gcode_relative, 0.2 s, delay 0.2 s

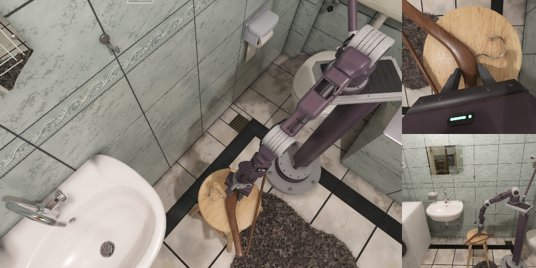R 437 241 476, 11 17 -98, 84 -55 0, 49. Camera 559 467 1658, 1 -41 -91, -100 5 -3

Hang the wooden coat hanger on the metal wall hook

G91 G1 X-0.2 Y-0.1 Z34.1 A0.1 B-0.3 C0.0 S39.5
